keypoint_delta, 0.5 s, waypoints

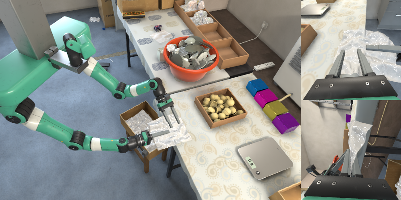R 109 1025 612, 94 4 34, -3 100 -1, 2. L 154 1013 661, 45 57 -69, -84 0 -54, 40. Base. Camera 1768, 2 77 63, 100 -2 0

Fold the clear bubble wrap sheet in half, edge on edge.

R500500500499505500500496500 L499501500501500500501500499 B500500500
